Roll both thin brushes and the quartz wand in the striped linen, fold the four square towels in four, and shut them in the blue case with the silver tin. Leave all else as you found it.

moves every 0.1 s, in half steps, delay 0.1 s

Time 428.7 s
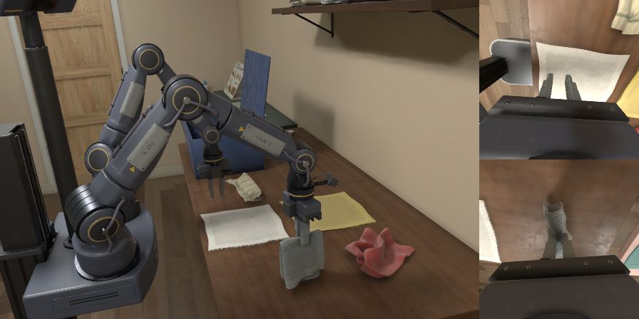C520 R531645491500600500540500408011e466542481 L469654593500600500598500521024e427530584

R504488484500500498500
hold
R499496496 L498498500
hold
hold
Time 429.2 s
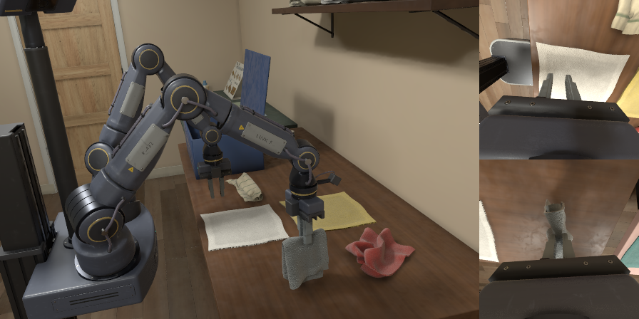C520 R532643488500600500540500408011e466541479 L469654593500600500598500521024e427530584

hold
hold
hold
hold
hold
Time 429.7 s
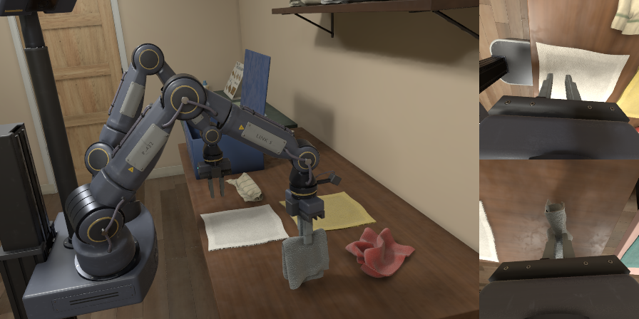C520 R532643488500600500540500408011e466541479 L469654593500600500598500521024e427530584

hold
hold
hold
R498500500
R495506505
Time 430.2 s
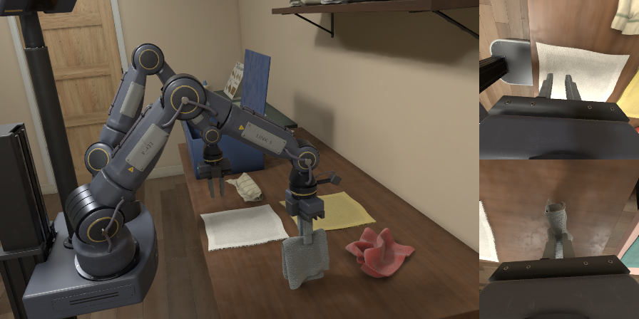C520 R532643488500600500540500408011e466541479 L469654593500600500598500521024e427530584

R492514510
R490522519498500500500
R487528524496500499500
R485528529493500498500
R485526529490500494500
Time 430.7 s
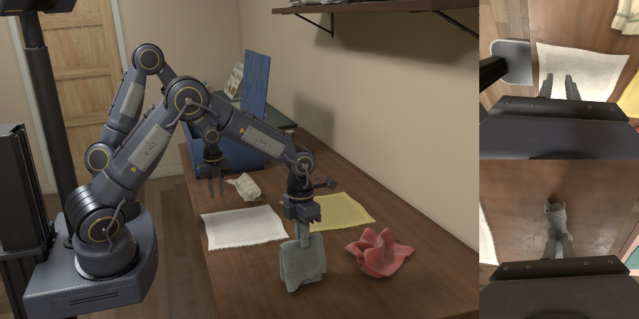C520 R530648492501600498540498408011e467543482 L469654593500600500598500521024e427530584

R483524531488500493500
R483522531486500493500
R485522531486500493500
R485522531486500493500
R485522529486500493500e487520561
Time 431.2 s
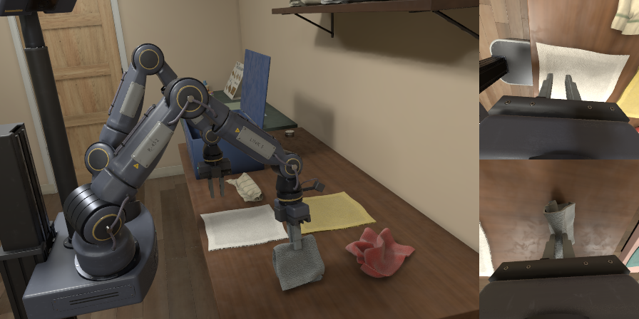C520 R526655500506599486539485409011e465545494 L469654593500600500598500521024e427530584

R486520526486500493500e484522560
R487518524486500493500
R489516521486500493500
R490514519486500493500
R490516519486500493500
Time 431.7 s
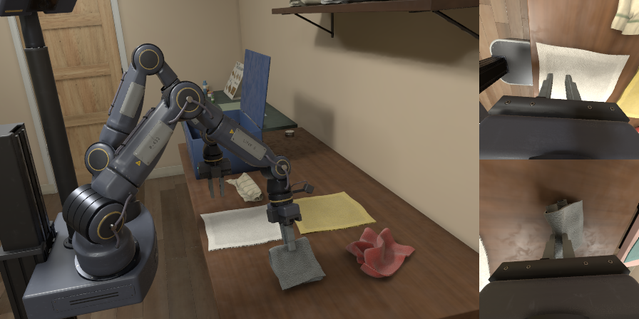C520 R523660507511596473538471412011e461550509 L469654593500600500598500521024e427530584

R490516519486500493500
R488514518486500493500
R488514518486500493500
R490514517486500493500
R490514519486500493500
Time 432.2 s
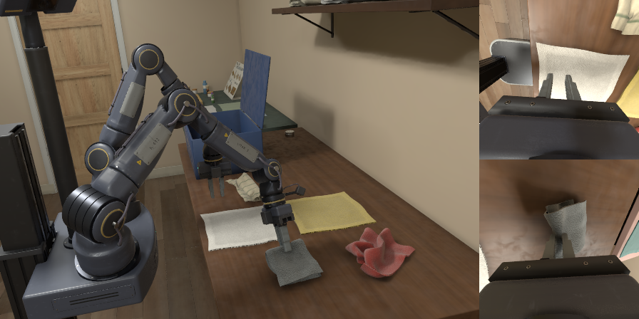C520 R521664512517591461536458417011e456557521 L469654593500600500598500521024e427530584

R490512519486500493500
R490512517486500493500
R492512517486500493500
R489512515486500493500
R491510515488500495500
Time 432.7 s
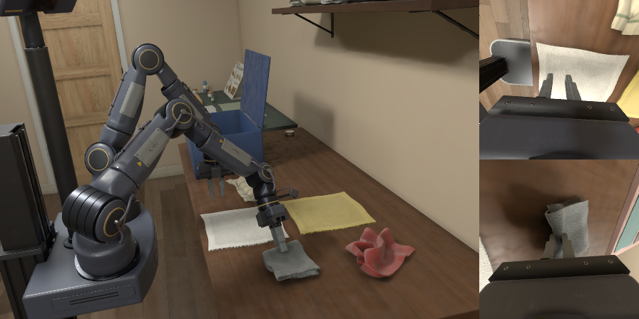C520 R519668518522583449533445423011e450566531 L469654593500600500598500521024e427530584

R491508513490500494500
R494506510493500496500
hold
R498500499498500500500
R500500498
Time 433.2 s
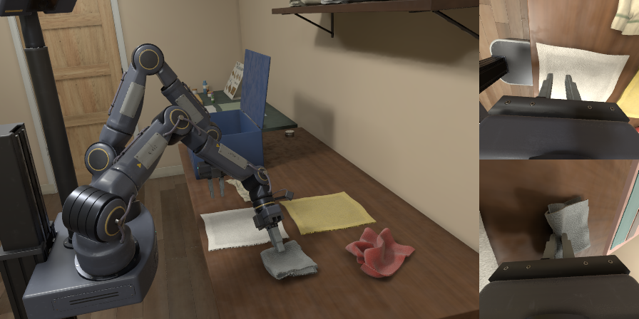C520 R518670520524579444531439428010e447572536 L469654593500600500598500521024e427530584

hold
hold
R498496499500500500515
R498494500500500500520
R498494500
R498494500500500500525
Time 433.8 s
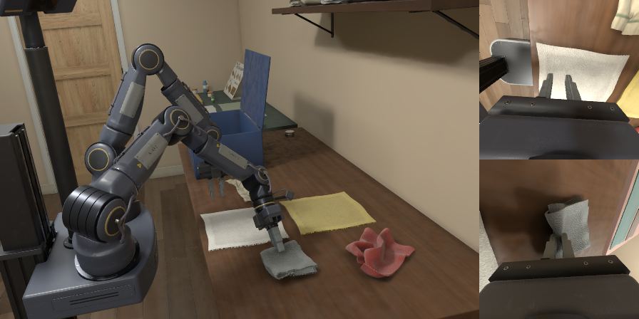C520 R518670520524579443532438428010e447572536 L469654593500600500598500521024e427530584

R496494501
hold
R498498500
hold
hold
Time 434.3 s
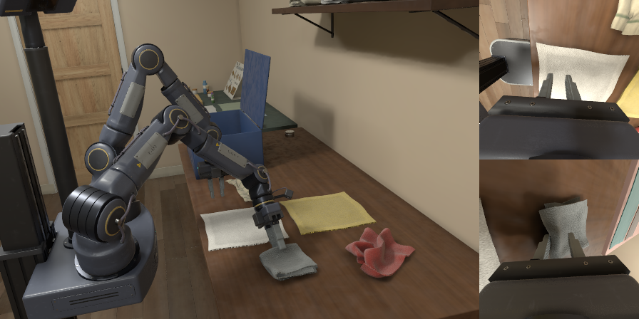C520 R517669521524579443532438428035e446571536 L469654593500600500598500521024e427530584

hold
hold
hold
R499498496
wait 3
R495490505 L500498500
R491478513 L502500500500500500505
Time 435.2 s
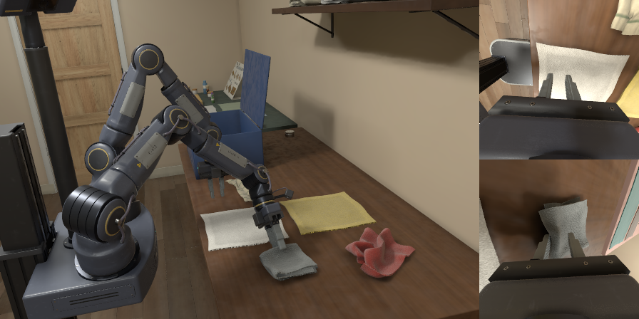C520 R518669521524579443532438428035e447571536 L469654593500600500598500521024e427530584

R487464524502500500500 L502500501
R483456529502498501504 L503500503
R481458532505490505500 L506500507
R479464530511480510500 L506500509
R481476523513476511500 L506500509
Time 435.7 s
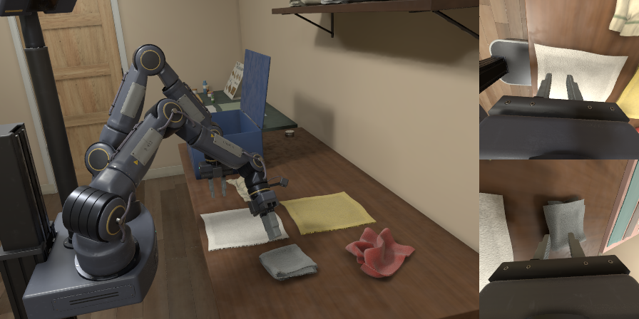C520 R514660528525580446535440428035e442565535 L470654594500600500598500521029e428530585

R482484519514474513500 L508500506500500500504
R483490515514474513500 L508500506
R485490514514474513500 L508500506
R483488515513474511500 L508500506
R483488515513474511500 L508502506502500500503
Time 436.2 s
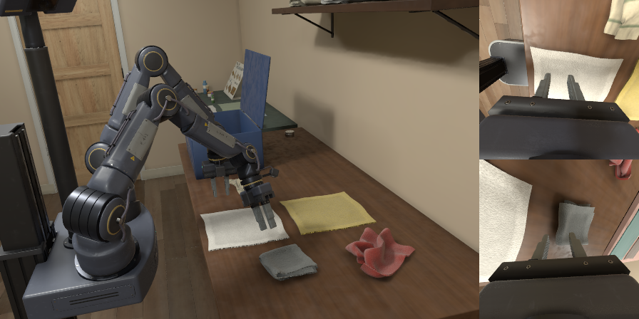C520 R510656533526589462557454432039e441553528 L473655597500600499598500521033e429532586

R482488517514474513500 L508502506
R483488515514474513500 L508502506
R483488515516474513500 L510502506
R481488515514474513500 L510502506500500500503
R483490515514474513500 L508502506
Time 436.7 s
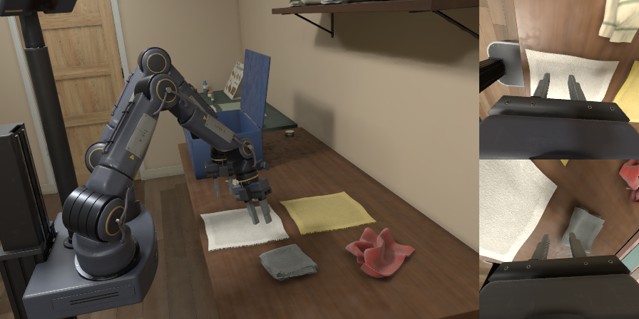C520 R506654538523595480577469444039e444544518 L475656599500600500598500521036e431533586

R481494515511472512500e517486469 L510502506
R483500515507472511500e515494480 L509504504
R483506513505472511500 L507504504
R485510512502470510500 L509504504
R484512510502470510500 L511504501
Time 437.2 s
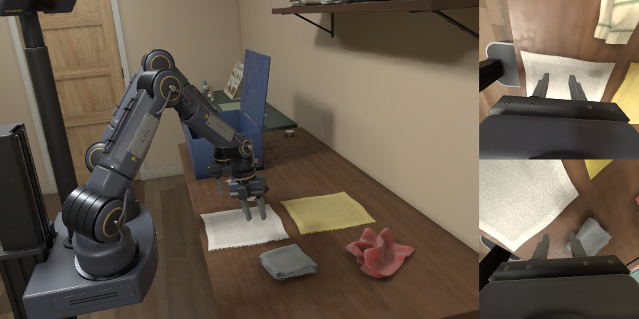C520 R502653542516598493591483463039e448541510 L478657601500600500598500521039e434535587

R485512512501470510500 L509504502
R484512510501470510500 L509504502
R483514513502470508500 L511504501
R485512512502470510500 L511504501
R484512510502468510500 L509504502
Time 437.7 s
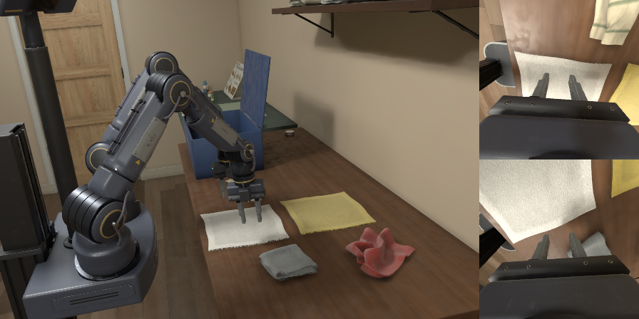C520 R498657546509600497599491490039e454543507 L481659602500600500598500521039e436537588

R484512510502470508500 L509504502
R486510510502474508500 L509504502
R488508509502478508500 L506504500
R491506504501484506500 L504502501
R492504502501488504500 L504500499
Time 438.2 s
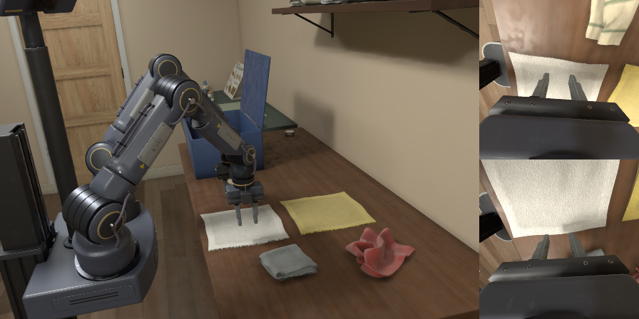C520 R495660549501600500599499515039e459546505 L484660602500600500598500521039e438539588

hold
R498500499
hold
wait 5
R500504498 L499504496
R500510498 L497512497
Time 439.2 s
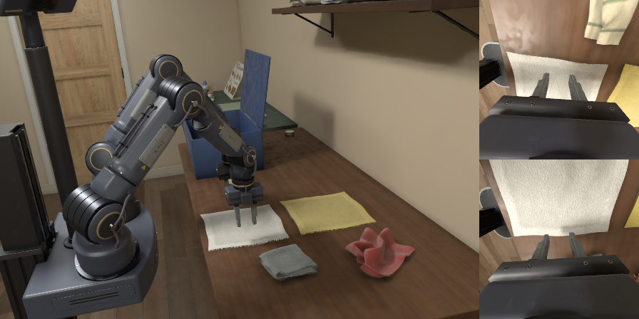C520 R494661549499600500598501520039e460547504 L484660602500600500598500521039e439539588

R500520498 L497520497
R498526499500500498500 L497526495500502500500
R497534497 L499534494
R497538497500498498500 L499538494
R501536496 L499536494
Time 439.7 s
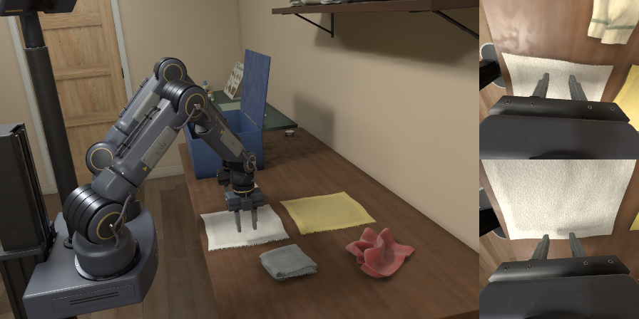C520 R493666549500600500598500520039e462550507 L484666602500600500598500520039e443542588

R500530498 L497530495
R500522498500500500500 L497522497
R498514499 L498516499
R500506498
hold
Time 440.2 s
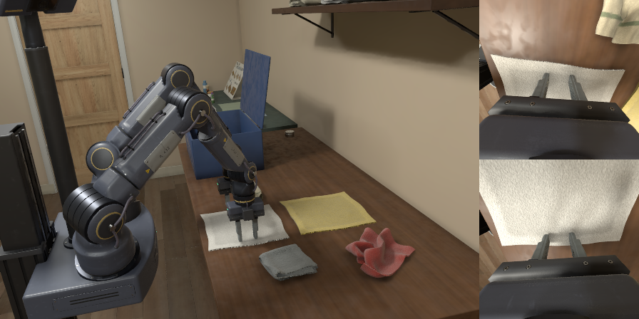C520 R494674549500600500598500521039e464554509 L484674601500600500598500520039e447547589

hold
hold
R498500499 L498500499
R498504499 L498502499
R498506499 L500504498
R500506498 L500504498
